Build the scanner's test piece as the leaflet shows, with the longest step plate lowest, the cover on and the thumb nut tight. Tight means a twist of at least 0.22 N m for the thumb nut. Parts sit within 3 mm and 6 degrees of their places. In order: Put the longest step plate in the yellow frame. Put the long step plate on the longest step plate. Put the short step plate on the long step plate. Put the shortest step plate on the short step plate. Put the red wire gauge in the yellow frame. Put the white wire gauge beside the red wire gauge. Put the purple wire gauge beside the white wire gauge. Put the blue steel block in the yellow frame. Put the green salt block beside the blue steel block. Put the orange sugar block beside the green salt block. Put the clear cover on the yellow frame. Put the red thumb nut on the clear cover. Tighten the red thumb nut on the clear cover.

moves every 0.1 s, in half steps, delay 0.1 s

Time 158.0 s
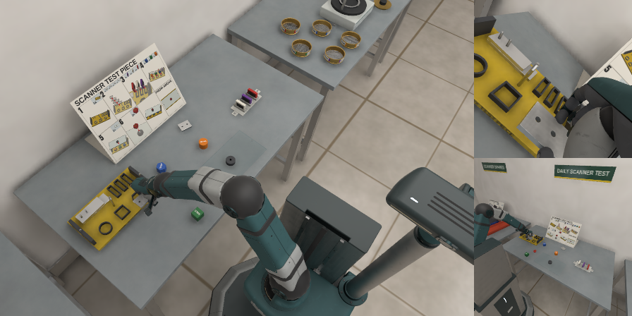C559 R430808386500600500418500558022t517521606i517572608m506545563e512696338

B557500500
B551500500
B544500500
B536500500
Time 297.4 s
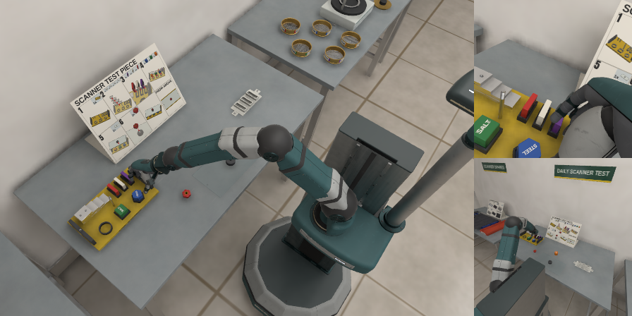C559 R427804403477593472422500563038t515511625i515584625m507543574e534708383

R571494571520486485500
R574494568521484484500
R572494567521484484500
R564498573520486485500
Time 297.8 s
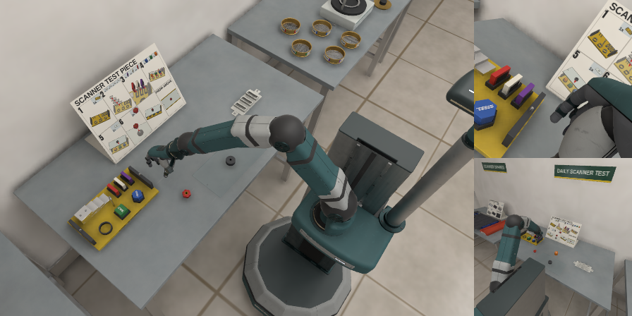C559 R443803418490598485416499555038t515511625i515584625m507543574e541702388

R558506581519488487500
R554510586516494490500
R556512587512500492500
R558514587507508495500
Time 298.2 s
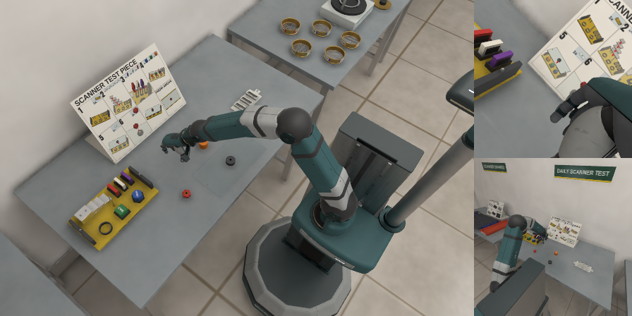C559 R455804435499600497413500549038t515511625i515584625m507543574e546700392

R562514585504514498500
R567514583501518498500
R569516577500518500500
R562520566500516500500
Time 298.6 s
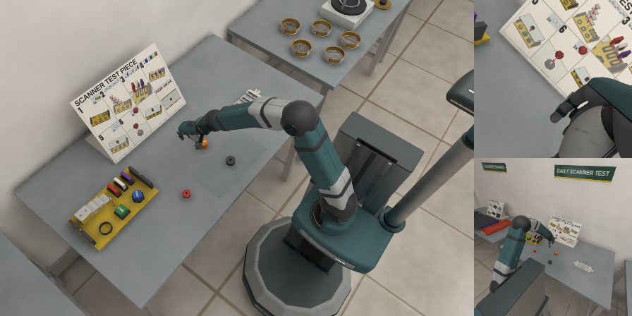C559 R469807452500600499418500558038t515511625i515584625m507543574e550700398

R552522553500514500500
R535528536500510500500
R521534525
R511530514501502498500
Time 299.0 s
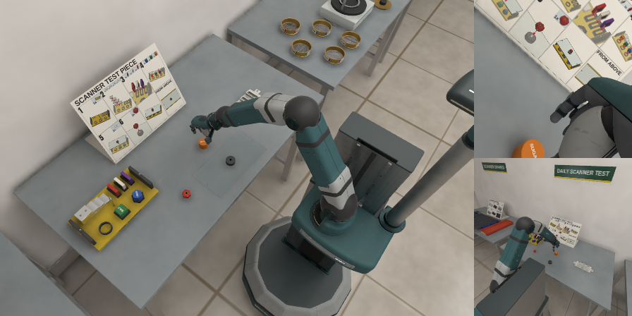C559 R478813462500600499424500565038t515511625i515584625m507543574e552701403

R506520508
R505510504
R502504501
hold
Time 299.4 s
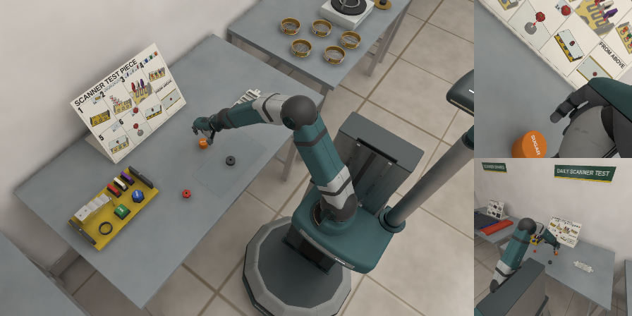C559 R479817463500600500424500565038t515511625i515584625m507543574e551703406

hold
R500502500
R501504498
R501508498
R500512500
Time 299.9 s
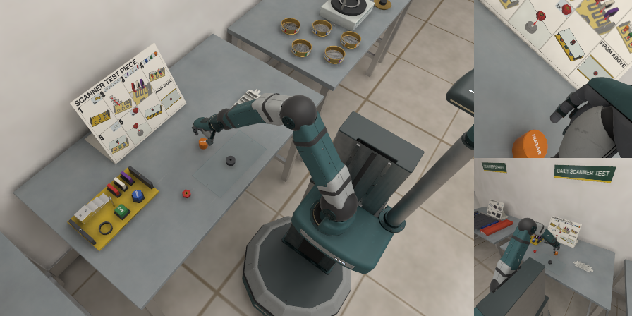C559 R479817463500600500424501565038t515511625i515584625m507543574e551703406

R497514500
R497516500
R500518500
R502518501
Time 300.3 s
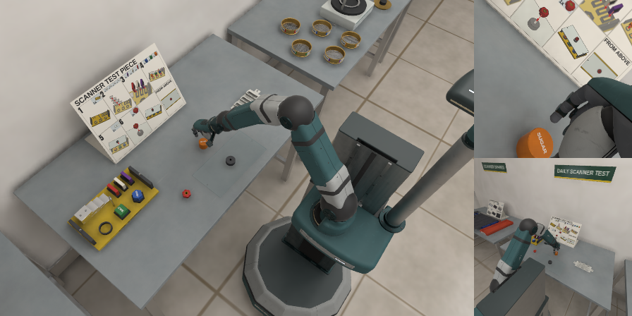C559 R479821463500600500424501565038t515511625i515584625m507543574e550704407

R500516500
R501512498
R501508498
R502506501
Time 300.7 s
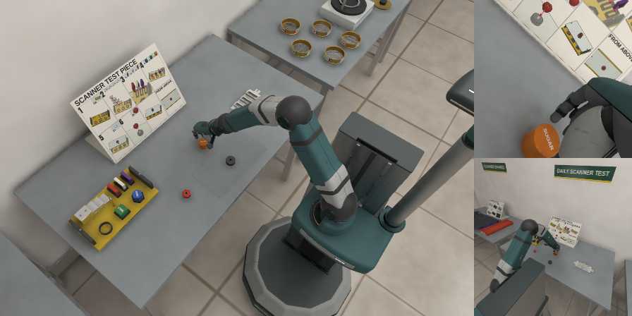C559 R479824463500600500424500565038t515511625i515584625m507543574e548706408

hold
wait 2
Rt500507500i500495500
hold
Ri500495500
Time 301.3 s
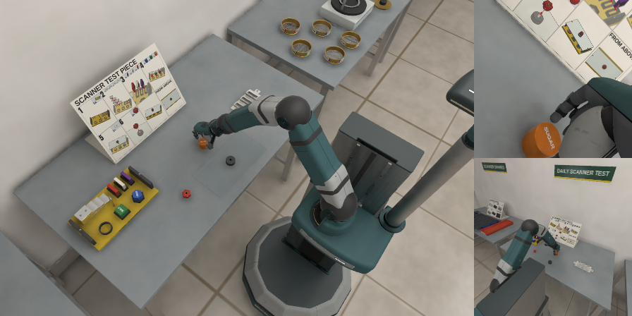C559 R479824463500600500424500565037t515512625i515583625m507543574e548706408

Rt500504500i499495500
Rt500503500i499495500
Rt500504500i500495500
Rt500504500i500495500
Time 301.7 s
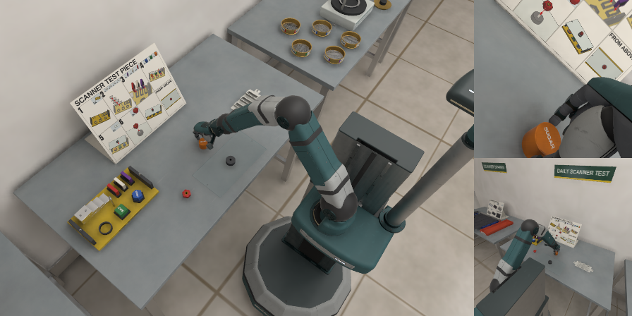C559 R479824463500600500424500565026t515518625i515576625m507543574e548706408

Rt500505500i500495500
Rt500505500i500495500
Rt500501500i500499500
Rt500506499i501494499m500500499
Rt501511497i502489497m500500497
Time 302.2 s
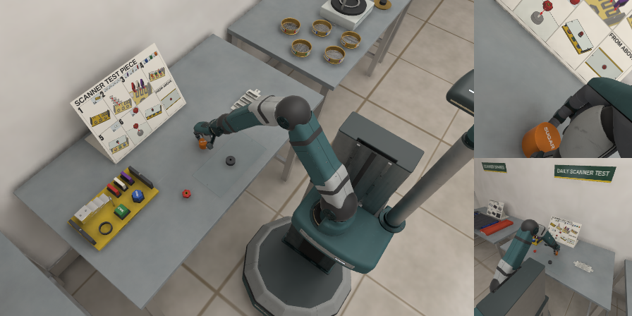C559 R479824463500600500424500565021t515522625i515572626m507543574e548706408

Rt501514497i502486497
Rt501513497m500500497
Rt501514497i501487497m500500497
Rm500500497
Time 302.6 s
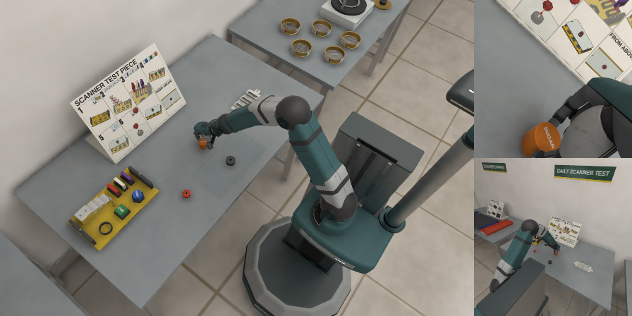C559 R479824463500600500424501565019t515523624i516570625m507543571e548706408

Rm500500497
hold
Rm500500497
hold
Rm500500497
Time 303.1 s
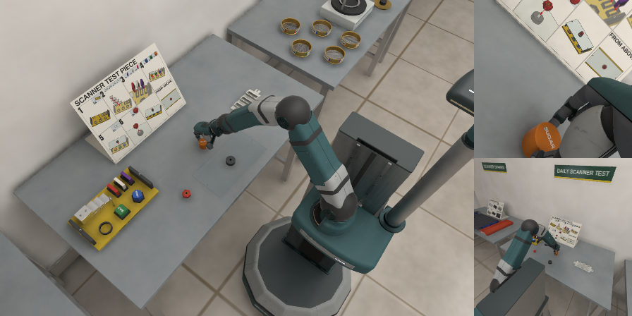C559 R479824463500600500424501565019t515523624i515570625m507543567e548706408

R500498500
R498496499
R498494499m500501498
R501492498
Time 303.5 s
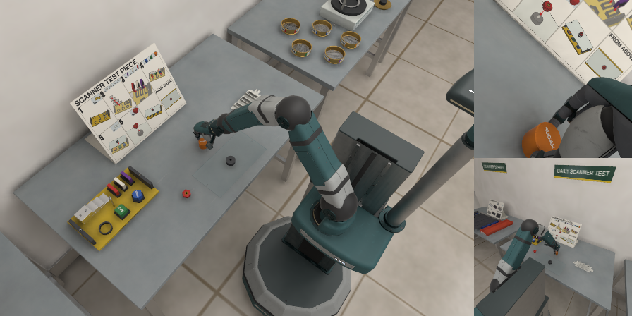C559 R479824463500600500424500565019t515523624i515570625m507543564e548706408

R501488498
R498486499
R498482499
R497476497
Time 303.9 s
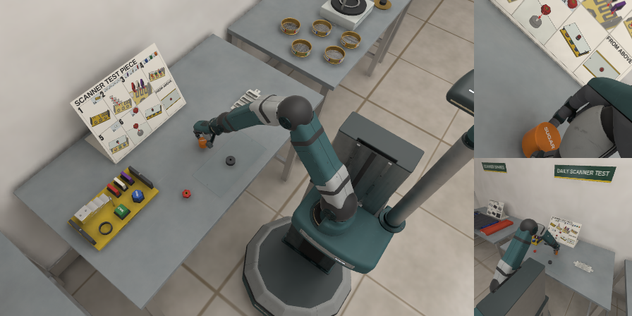C559 R479821463500600500424501565019t515523624i515570625m507544563e549705407

R495472493500498500500
R490470487
R479472478500494500500
R467478465500490500500
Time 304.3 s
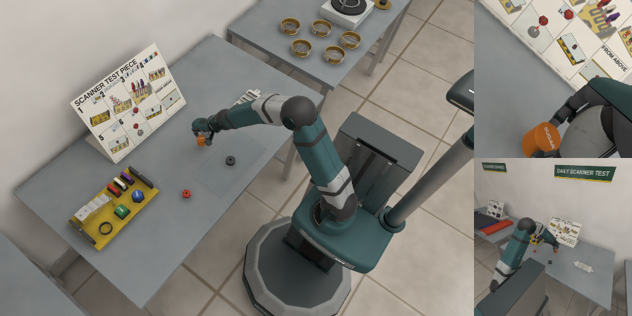C559 R477815461500600500423500564019t515523624i515570625m507544563e551703405

R455482450500488500500
R449480440500486500500
R444480433500484500500
R440482428500482500500
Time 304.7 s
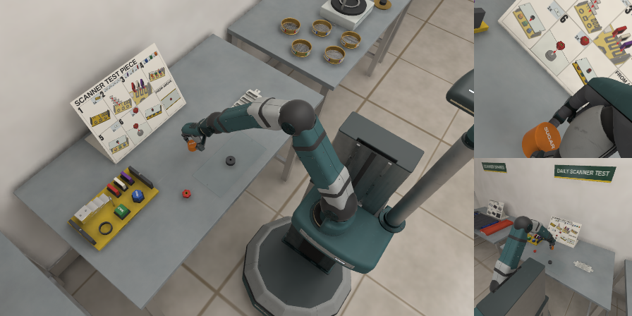C559 R468811450500600500417500556019t515523624i515570625m507544563e549701400

R441484423500482500500
R444484420499484502500
R449484420499484502500
R451482418500482500500
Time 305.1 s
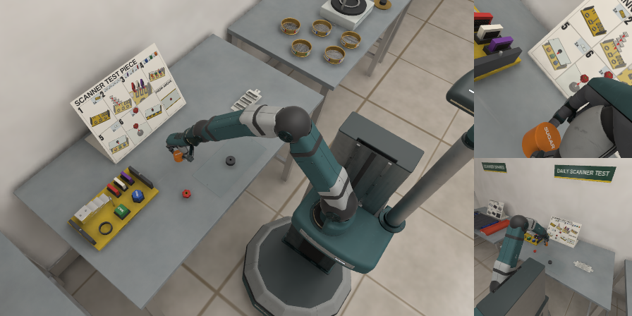C559 R456808435500600500411500545019t515523624i515570625m507544563e546701394

R449482420500482500500
R446486424500484500500
R439492429499486502500
R434498433499486502500
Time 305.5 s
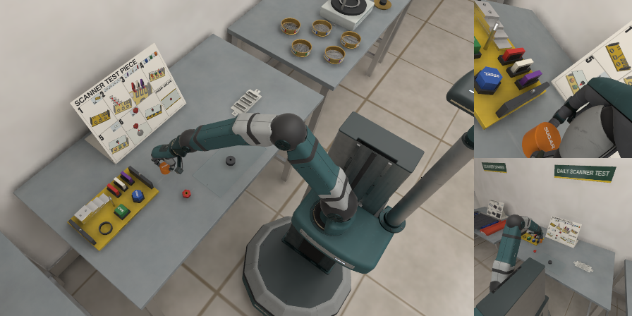C559 R444804419500600500406500534019t515523624i515570625m507544563e542702389

R434500433500486500500
R438502431500486500500
R440502428499486502500
R441502423500486503500
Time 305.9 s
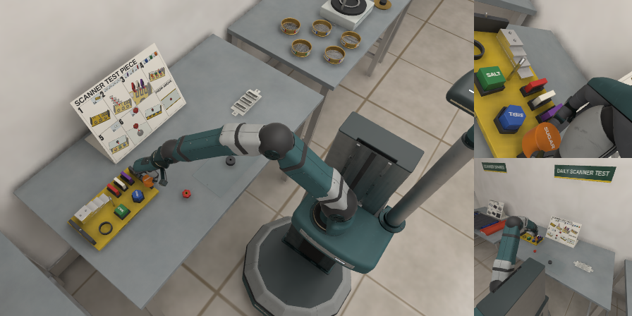C559 R431805405501600500403501524019t515523624i515570625m507544563e535707385

R445502422500486503500
R447498420500486500500
R447496420500486500500
R448498419499486502500
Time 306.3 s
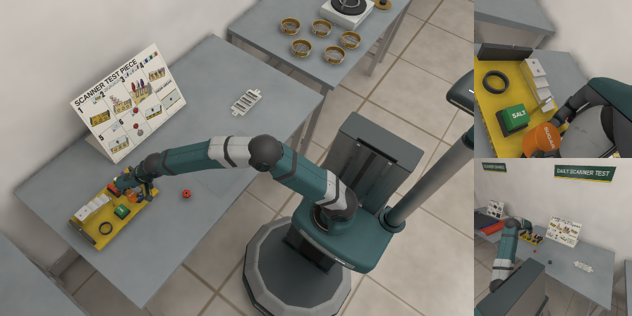C559 R418805389501600500401501513019t515523624i515570625m507544563e528714379

R446502427500488503500
R439508439499490502500
R437514448500492500500
R441516452499492502500
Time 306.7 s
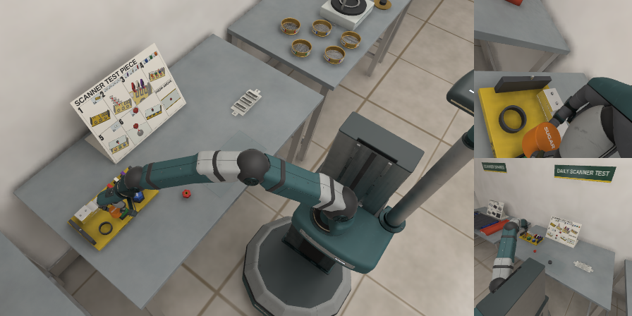C559 R406806374501600500400501505019t515523624i515570625m507544563e520723374

R454518462500494503500
R472526474
R485532487
R492532494
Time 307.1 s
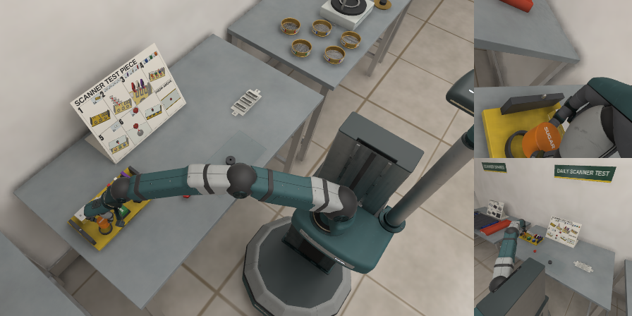C559 R397811368500600500400500501019t515523624i515570625m507544563e513737371

R497524497
R498520499
R498512499500500500500
hold
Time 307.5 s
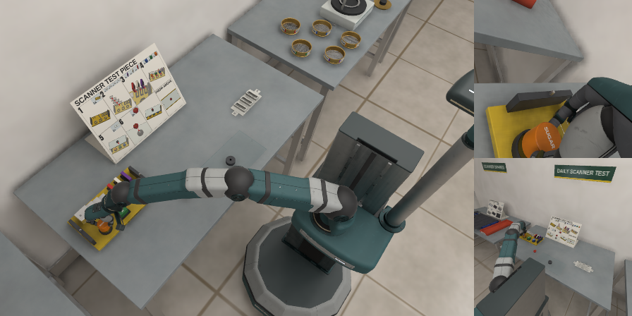C559 R397816367500600500400500501019t515523624i515570625m507544563e511741370

hold
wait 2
R500500503
R500504503
R500508503
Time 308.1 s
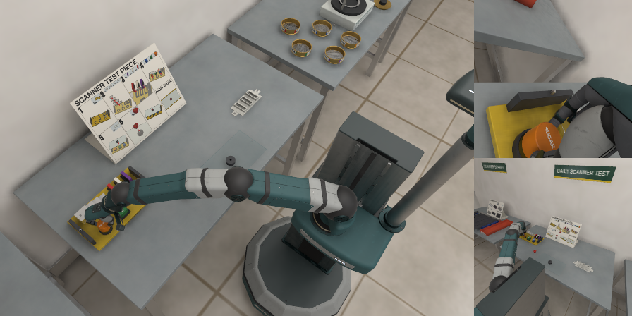C559 R396816367500600500400500501019t515523624i515570625m507544563e511742370

R502510501
hold
R500502500
R498502499
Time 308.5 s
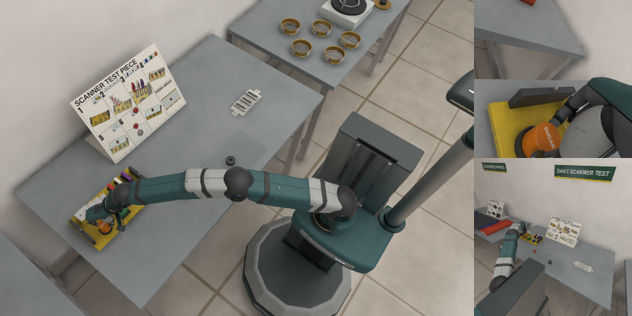C559 R397818368500600500400500501019t515523624i515570625m507544563e511742370

R500504500
R500504500
R500506500
R500508500
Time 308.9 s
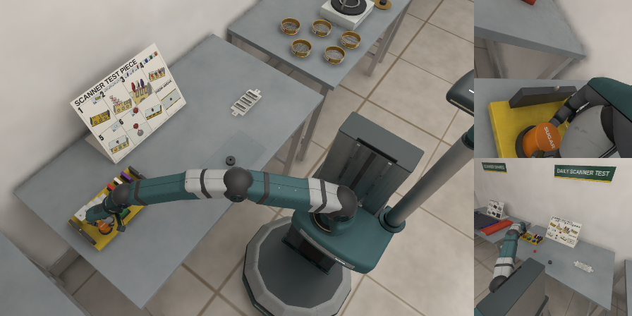C559 R397819368500600500400500501019t515523624i515570625m507544563e511743370

R500506500
hold
R500502500
R498502499
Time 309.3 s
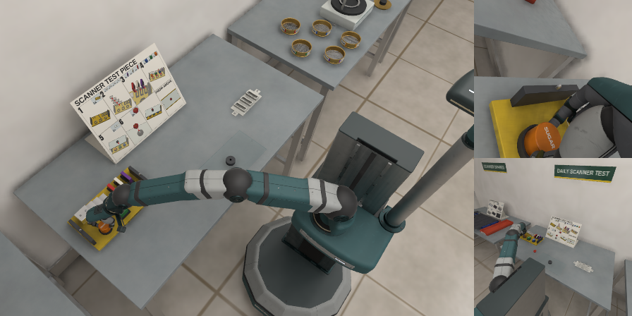C559 R396820368500600500400500501019t515523624i515570625m507544563e511744370

R497502500
R499502502
R500502500
R500502500
